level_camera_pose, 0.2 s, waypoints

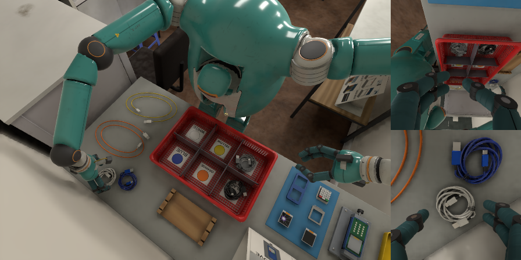R -364 756 187, 1 100 -1, 36 -1 -93, 86, tips 0 -52 146, 12 51 146, -12 51 147. L 315 579 182, -54 77 35, -56 -1 -83, 19, tips 0 19 145, 12 -18 146, -12 -18 146. Base. Camera 1620, -1 89 45, 100 1 0
R409689297501600499536499407086t500500500i500500500m500500500 L579645295446577535444499417019t500500500i500500500m500500500 B500500500

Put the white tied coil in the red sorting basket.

R409696297501600499536499407087t500499500m500501500 L579645296447577536443499418019 B499500500
